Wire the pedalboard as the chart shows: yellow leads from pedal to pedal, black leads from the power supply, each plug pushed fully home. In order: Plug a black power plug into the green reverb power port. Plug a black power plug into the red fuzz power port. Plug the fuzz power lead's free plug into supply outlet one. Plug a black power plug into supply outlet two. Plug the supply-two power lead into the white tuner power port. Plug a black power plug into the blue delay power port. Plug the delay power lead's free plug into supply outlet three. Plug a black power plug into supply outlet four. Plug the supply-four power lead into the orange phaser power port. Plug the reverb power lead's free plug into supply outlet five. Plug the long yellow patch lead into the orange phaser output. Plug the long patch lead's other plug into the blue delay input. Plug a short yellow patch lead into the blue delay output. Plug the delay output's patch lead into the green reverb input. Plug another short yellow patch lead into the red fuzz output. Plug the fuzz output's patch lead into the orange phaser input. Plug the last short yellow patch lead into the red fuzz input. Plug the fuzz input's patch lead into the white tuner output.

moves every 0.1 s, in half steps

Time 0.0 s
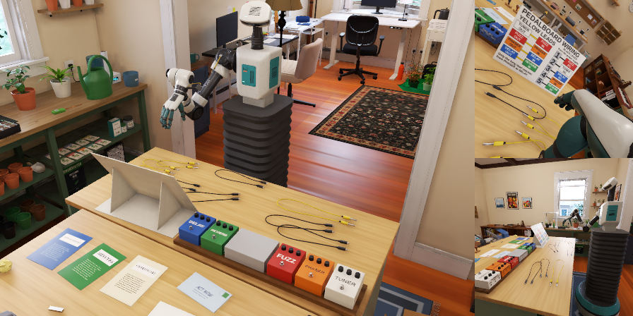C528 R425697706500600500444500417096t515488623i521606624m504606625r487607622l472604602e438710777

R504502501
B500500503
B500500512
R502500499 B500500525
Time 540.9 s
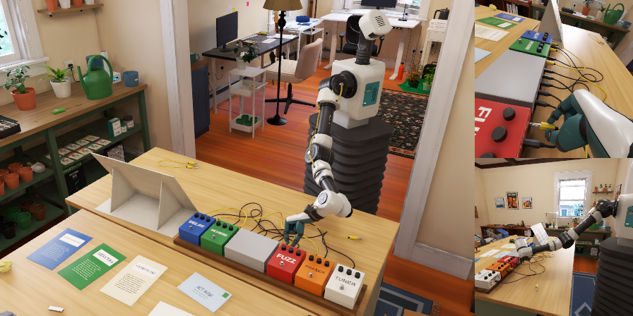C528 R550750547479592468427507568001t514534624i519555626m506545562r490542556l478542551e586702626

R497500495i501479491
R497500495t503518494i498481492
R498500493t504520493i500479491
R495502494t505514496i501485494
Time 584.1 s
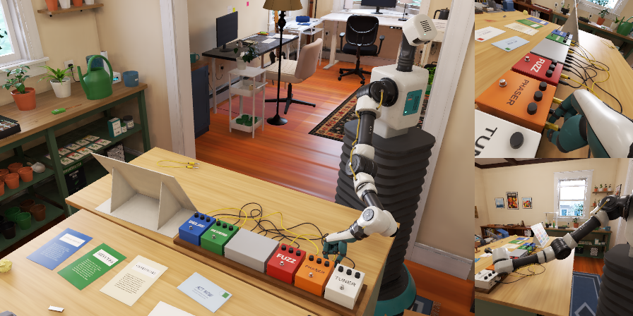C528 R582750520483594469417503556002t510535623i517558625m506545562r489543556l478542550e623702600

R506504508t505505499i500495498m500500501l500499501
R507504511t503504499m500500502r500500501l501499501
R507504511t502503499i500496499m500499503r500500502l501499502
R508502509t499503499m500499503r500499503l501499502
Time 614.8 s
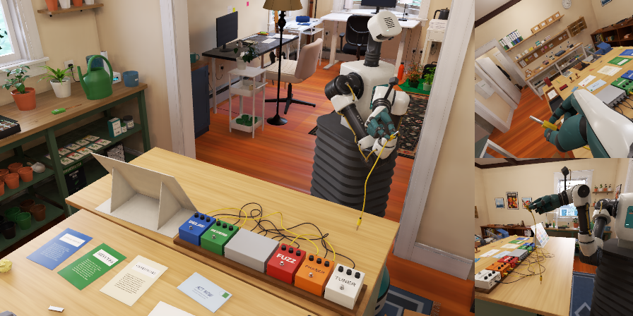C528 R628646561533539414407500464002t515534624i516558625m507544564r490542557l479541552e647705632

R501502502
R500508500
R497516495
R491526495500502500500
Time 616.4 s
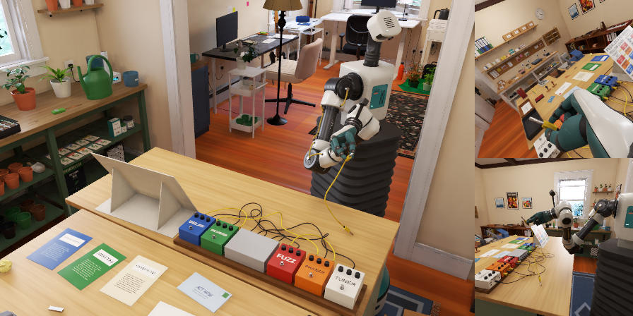C528 R595665560512543410401502488002t515534624i516558626m507544564r490542557l479541552e588714637

R445544502506518500500t501507498i501493498
R449548501508516500500
R454552501510516501500
R458554502511516499500t501509497i501492497
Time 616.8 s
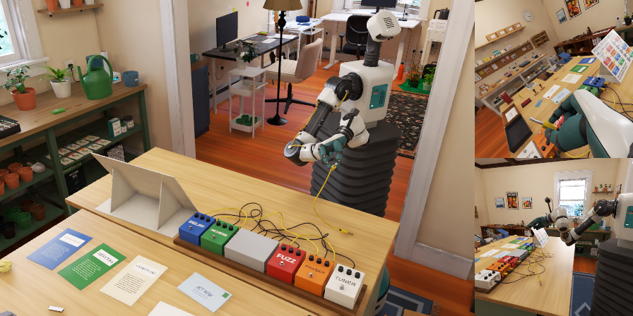C528 R582676560500548412400502501002t515535624i516558626m507544564r490542557l479541552e567707643

R458556502511516499500t501507498i500493498l500501499
R460556502511516499500i501492498
R460556501513514500500t501509497i501491497m500501499
R465560500515514498500t502510497i502489496r499501499
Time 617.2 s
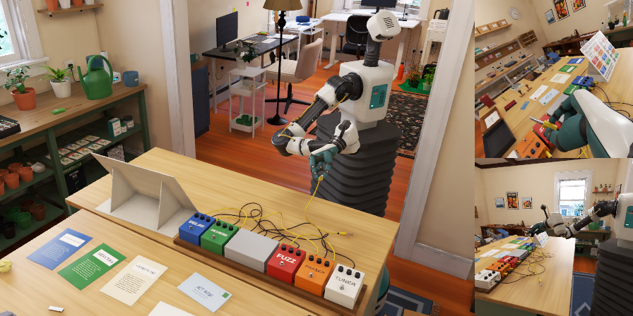C528 R573687560492554417401502511001t515535624i516558626m507545563r490542557l478542551e553696648

R469562499516514496500t502509497i502490497
R473566500518514495500t501507498i501493498
R477564499518512495500
R476566497518512495500t501506498m500499501r500500501
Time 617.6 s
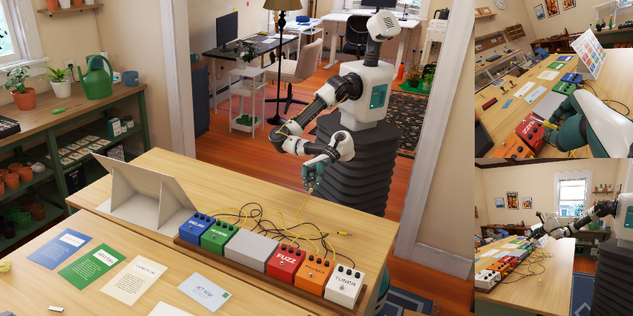C528 R566700560486564424402503520002t515535624i516558626m507545563r490543556l478542551e549693649

R476568497518514495500l500499501
R478566496520512496500
R483566495520512496500
R493566488520510496500
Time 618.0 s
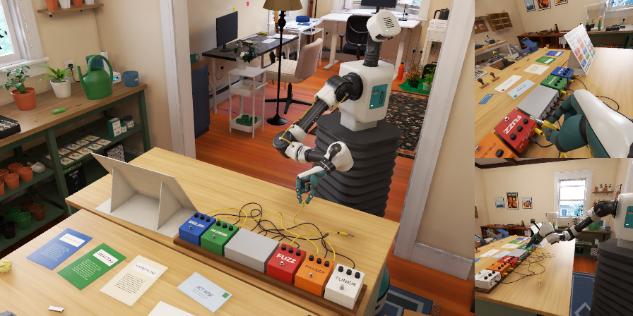C528 R561713560483574435404503529001t515535624i516558626m507544564r490543557l478541552e555700650

R506566481521510494500
R516564476521510492500
R520566475521508492500
R523568473521508492500
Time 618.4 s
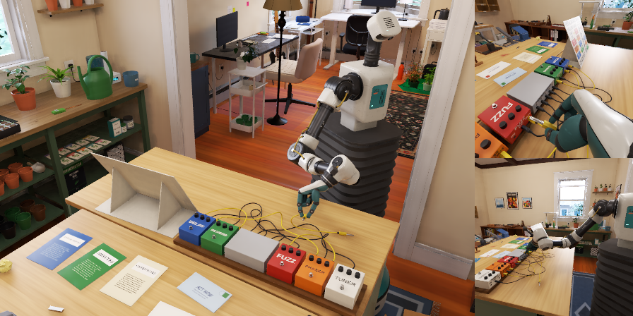C528 R563724556483583446406504535001t515535624i516558626m507544564r490543557l478541552e571711645

R523566473521508492500
R523564473519508491500
R521566473519508491500
R515564471517510493500
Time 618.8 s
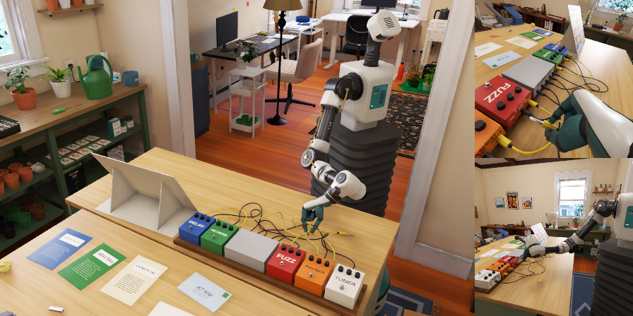C528 R568739550486591461409504541001t515535624i516558626m507544564r490543557l478541552e585714638

R507556469514512494500t501508498i502491497
R496546465509514497500t501510497i502490496m500501499r500500499l501501499
R489536467505516497500t501511497i502488496
R489526476500512500500t501513496i501487496
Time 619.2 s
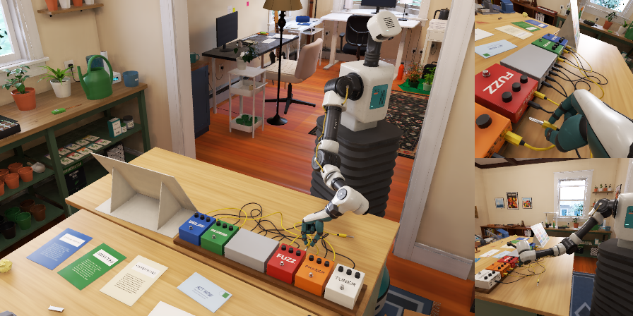C528 R566748544485594468414504550001t515535624i516557626m507545563r490543556l478542551e594710628

R491514487500508500500t502514495i502486495
R495506494t501512496i502487495
Rt501507498i501492497r500500499
Rt501506498i501494498
Rr500500501
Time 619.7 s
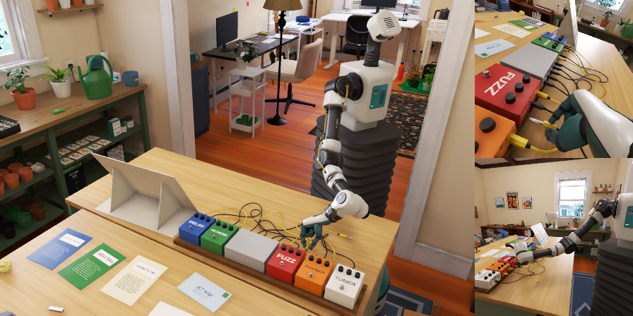C528 R566749542484594469415503552002t515535624i516557626m507545563r490543556l478542551e596708625

Rm499499501l500500501
hold
hold
R499500502
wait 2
R500500500502502499500
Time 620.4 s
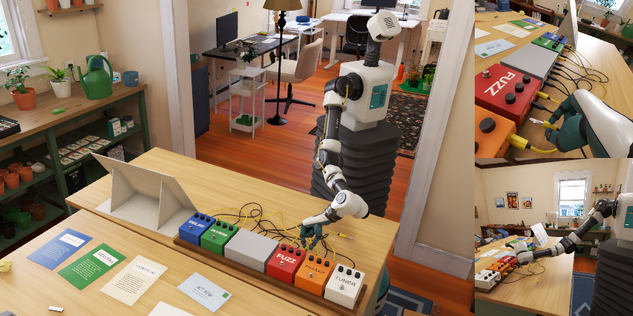C528 R565750542485594469415503552001t515535624i516557626m506544564r490543557l478542552e596708625

R498498499506504495500
R499498498508506494500
R498498499510506495500
R498500499
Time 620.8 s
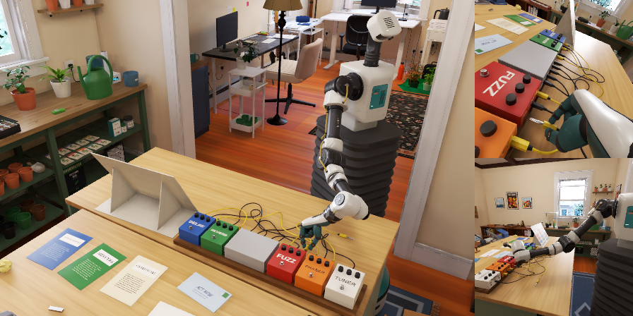C528 R565749542487596475417503555001t515535624i516557626m506544564r490543557l478542552e598705621

hold
R500500500
hold
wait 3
R500502500
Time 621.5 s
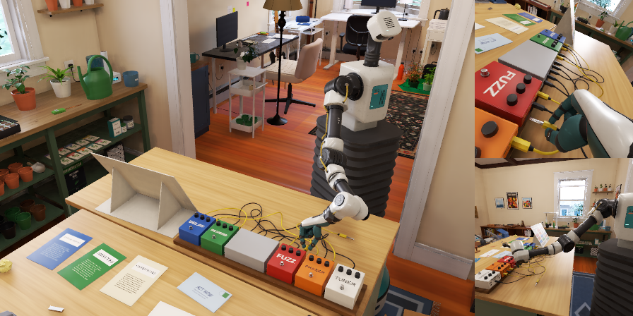C528 R565749541487596475417503555001t515535624i516557626m506544564r490543557l478542552e598704620

R498504499
R499504498
R499502498
R499500498
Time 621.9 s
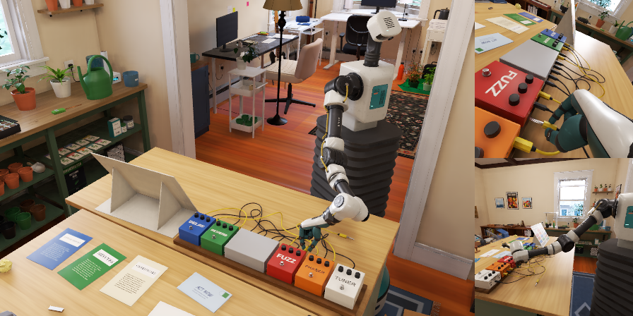C528 R564750540487596475417503555001t515535624i516557626m506544564r490543557l478542552e599703619

R498500499
R497498497
hold
R497500497
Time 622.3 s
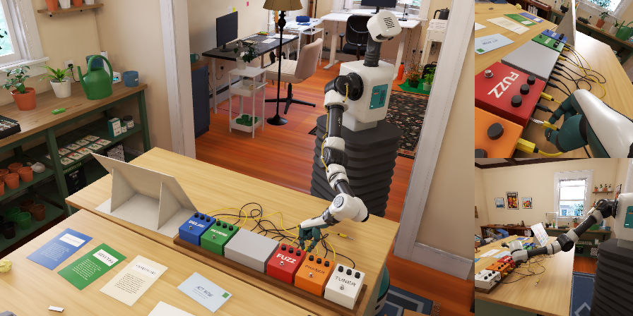C528 R564750540487596475417503555001t515535624i516557626m506544564r490543557l478542552e599702618

R499500498
R499500498
hold
R499500502
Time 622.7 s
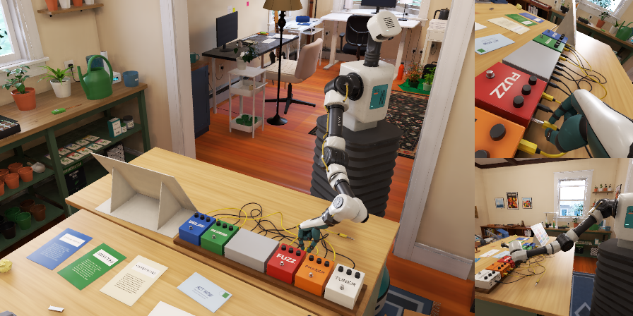C528 R563750539487596475417503555001t515535624i516557626m506544564r490543557l478542552e599701617

hold
hold
hold
R500500500
hold
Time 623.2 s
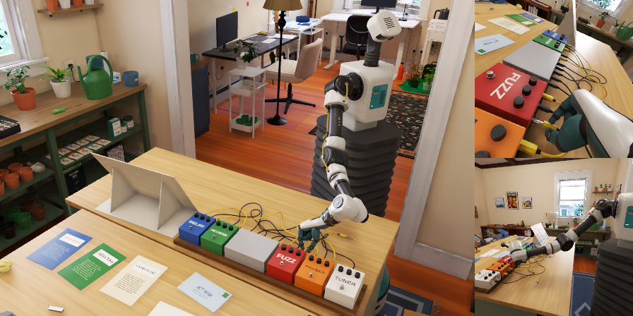C528 R563750539487596475417503555001t515535624i516557626m506544564r490543557l478542552e599701617

R499500498
R499500498
R497500495
R497500495t502506499l501499500
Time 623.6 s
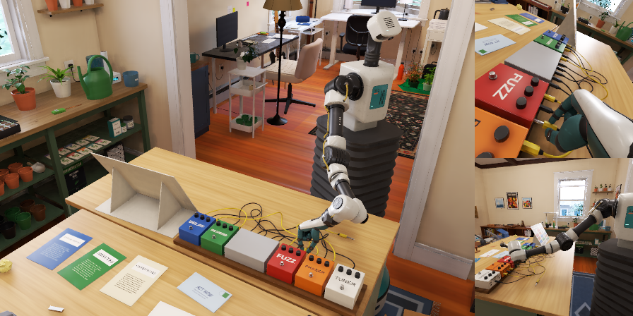C528 R562750538487596475417503556001t515535624i516558626m506544564r490543557l478542552e600700616

R497500495
R497500495t503508498i501491497
R495500494t504510497i502490496r500500499l500501499
R495500494t504511497i502488496m500501499
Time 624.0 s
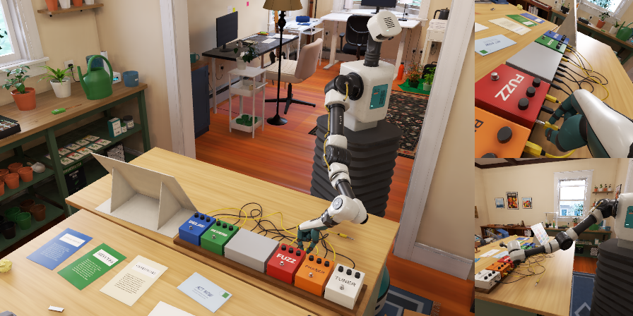C528 R562750537487596475417503556001t514535624i516557625m506544564r490543557l478541552e601698614

R495500494t504512496i502487496
Rt504514495i502486495
R497502495t504514495r500500499
Rt503507498i501492497
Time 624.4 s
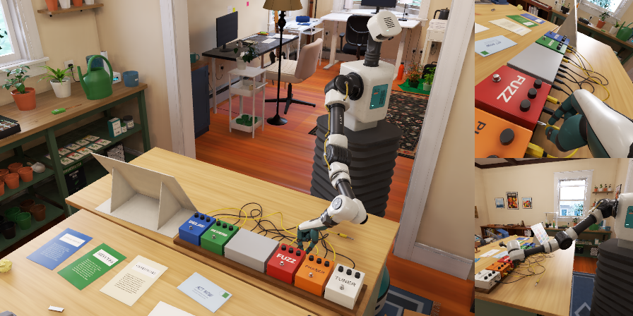C528 R562749536487596475417503556000t515537623i516555625m506545563r490543556l478542551e601697614

Rt503504499i500496498m500499502r500499502l501499502
Ri501495498m500499503r500499503l501499503
R500504500
Rm500499503r500499502l500499502
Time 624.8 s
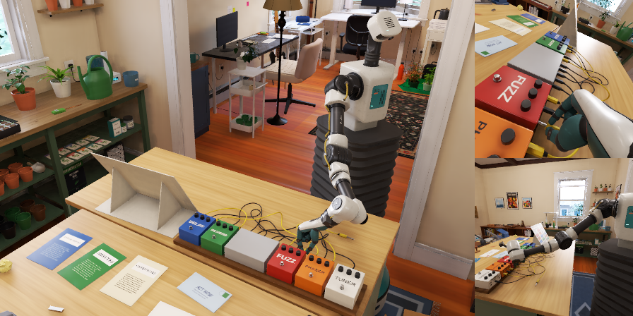C528 R562749536487596475417503555000t515537623i516556625m506544566r490542559l479541554e601697613

hold
Rt501502499i500497499m500500501
R501504504t499500500i499500500m500501499r500501499l500501499
R503504505t500498500i500502500
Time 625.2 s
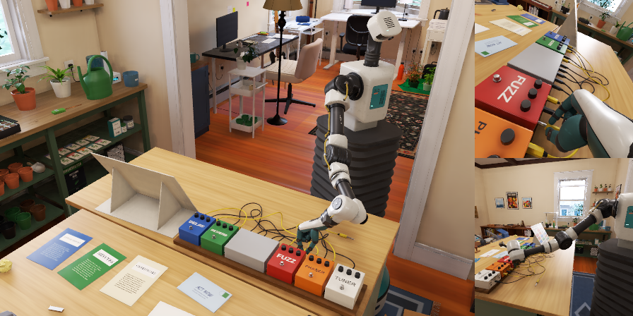C528 R562749536487596475417503555000t515536623i516556625m506544567r490541560l478540554e601697614

R504506507t500497500i499504500m500500499
R506506508m500500499
R507506511t500498500i500502500
R505504510i500501500
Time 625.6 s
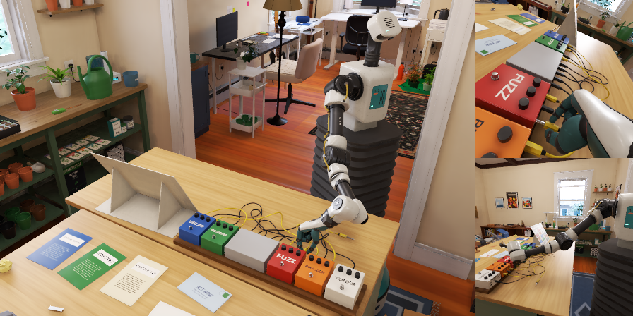C528 R562750537487596475417503555005t515533623i516560625m506544566r490542559l478541553e600699615

hold
R503502505
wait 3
Rt500502501i500496500m500499509r500498507l501498506
hold
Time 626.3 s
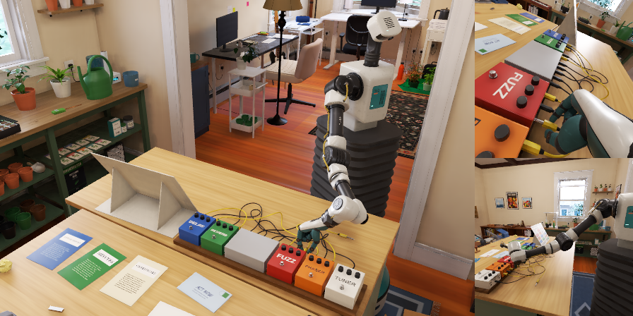C528 R563751538487596475417503555005t515532623i516560625m506544566r490542559l478541553e600700616

Rt500503501i500496500
Rt501506498i501494498m500500501
Rt502519493i503482492m500500497r500500498l500500498
Rt504530486i506471485r500500497
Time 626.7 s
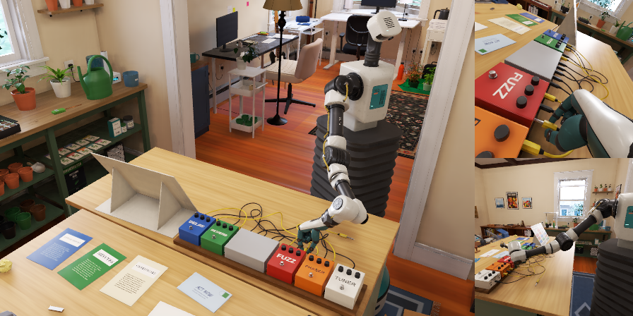C528 R563751538487596475417503555002t515534624i516558625m506543573r490540565l479539559e600700616

Rt504532484i506469483m500500497l501500497
Rt504533484i506469483m500500497r500500497l501501497
Rm500500497r500500497
R500500500i506468483m500500497l500500498
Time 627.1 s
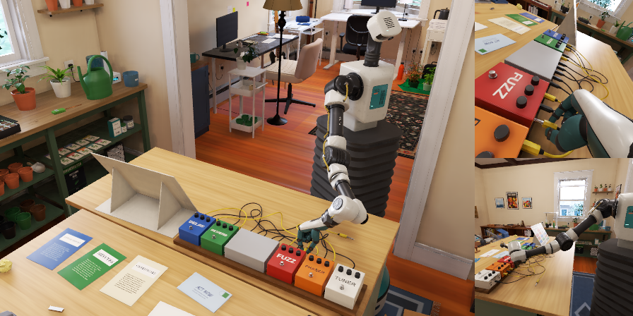C528 R563751538487596475417503556000t515535624i517557625m506544570r490540562l479540555e600700616

R499498498m500500497r500500497l500500498
R497498495
R497498495t505531485m500500497r500501497l500501498
R495500494
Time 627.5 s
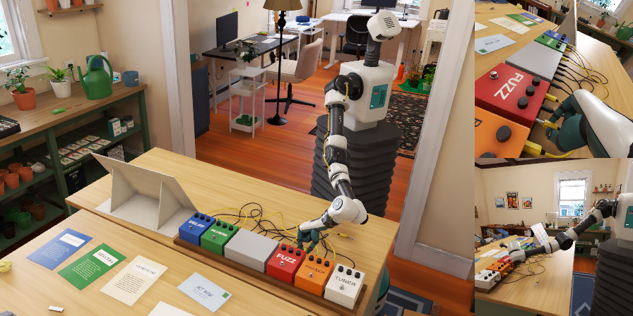C528 R562750537487596475417503556000t514536623i516558625m507544566r490540558l479540553e601698615

R494500492m500500497l500501498
R493498489
R495500490t506531485m500501498r499501499l500501499
R495500490
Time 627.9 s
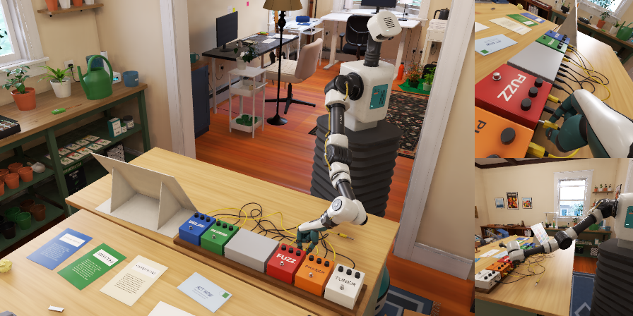C528 R562750536487596476417503556000t514536623i516558625m507544563r490541557l479541551e602696613

R495500490
R493500489r500502499
R493500489
R493500488
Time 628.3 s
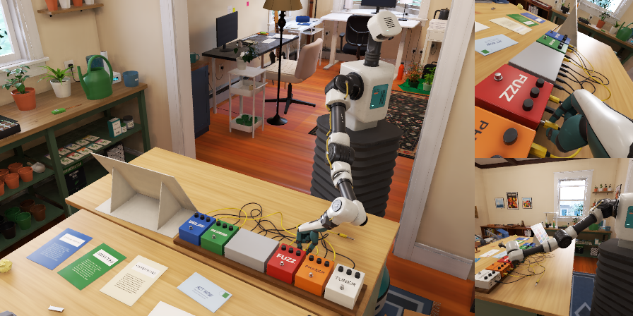C528 R561750535487596476417503556000t513536623i516558625m507545563r490543556l478542551e603694611

R493500488
hold
R495500490
Rt510531485
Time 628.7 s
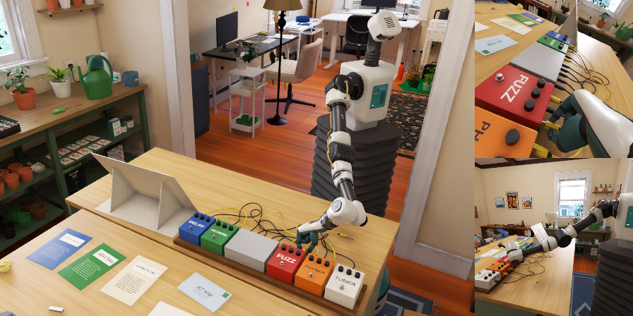C528 R561750535487596476417503556000t511536623i516558625m507545563r490543556l478542551e603692610

hold
hold
R495500490495500503500t511532484i507467481
R493500489491500503500
R493502489490498505500
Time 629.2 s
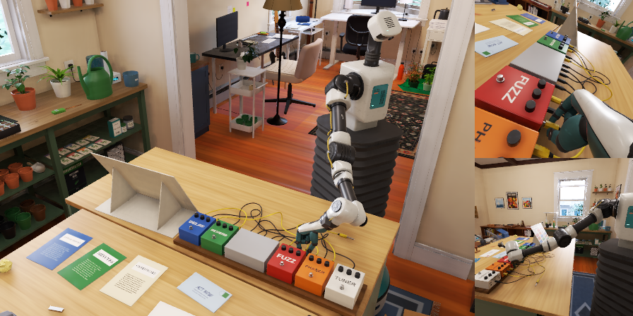C528 R561750534486596474417503556000t512536623i516558625m507545563r490543556l478542551e603693610

R495500490489498507500
R495500490
R495500490495500503500
R495500490
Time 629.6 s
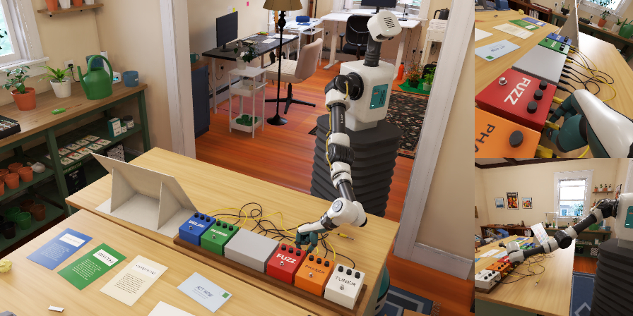C528 R560750533484594470417503556000t512536623i516558625m507545563r490543556l478542551e603694611

R493500489
R493500489
R493500488
R493500488t512532484i507468482
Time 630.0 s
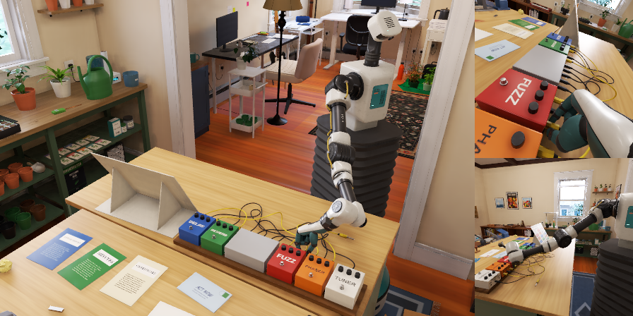C528 R560750532484594471417503556000t512536623i516558625m507545563r490543556l478542551e603693610

R492500485t507532484i507467481
hold
hold
hold
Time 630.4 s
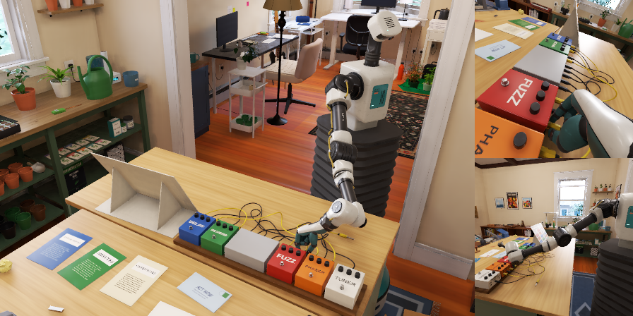C528 R559750532484594471417503556000t509537623i516558625m507545563r490543556l478542551e604691609

hold
R495500494t509529487i506469484
R497502497t509521492i505476489
R498502499t508515495i503482493
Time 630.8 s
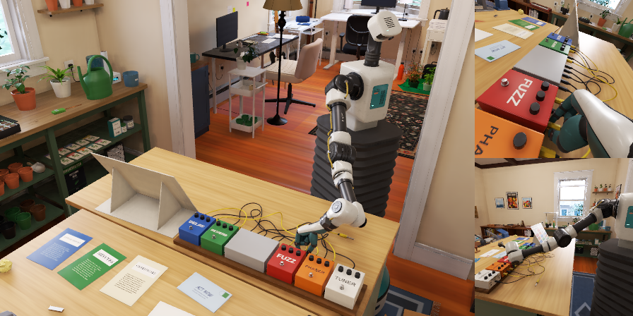C528 R559750532484594470417504556000t509536623i516558625m507545563r490543556l478542551e603692610

R499502502t507511497i503486495
R501502504t506508498i502489496
R502502507t505507498i501491497
R502502507t504506499i500493498
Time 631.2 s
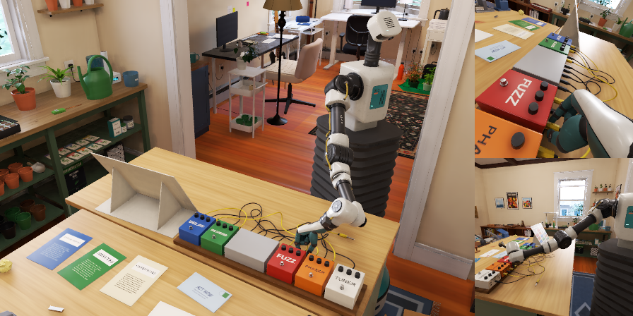C528 R560750532484594469417504556002t511534623i516558625m507545563r490543556l478542551e602695612

R503502509t503505499i500495498m500500501r500500501l500500501
R505502510t503505499i501495499r500499501
R505502510t502504499i501496499m500500502r500499502l500499502
R505500510t500504499m500499503r500499502
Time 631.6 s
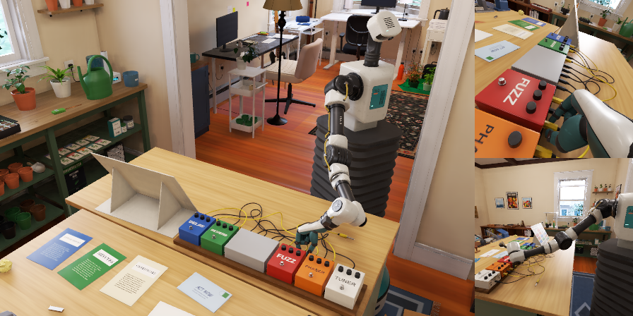C528 R560750533484594469417504556003t514533624i516558626m507545564r490542558l478541552e601697614

R505500510r500499502l501499502
R505500510m500500503r500499502
Rt499504499i500496499m500500502l501500502
Rr500500501
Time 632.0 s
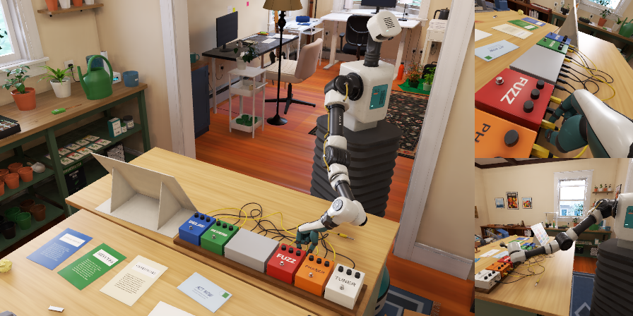C528 R561750534484594469417504556003t514533624i516558626m507544568r490541560l479541555e601699615

Rr500500501l500500501
Rm500500501
Rt500502499i500498499
R501500502t500500499i501500500m500500499r500500499
Rt500498500i500502500m500500499
R501500502t500496500i500504500
hold
Rt500499500i499504500m500500501r500500501
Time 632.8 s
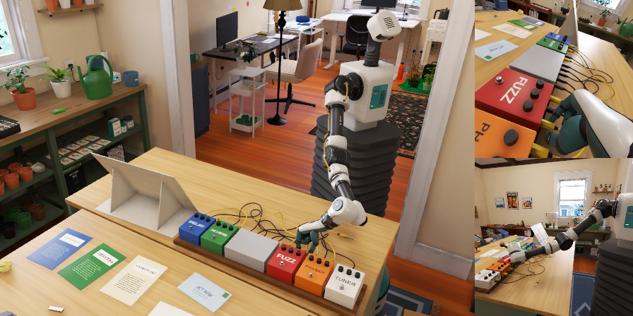C528 R561751534484594470417504556007t514530624i516561626m507544568r490541560l479540555e601699615

Rm500500502r500500502l500500502
Rt501501500r500499504l500499503
R501496504m500500502r500499503
R503490509m500500502
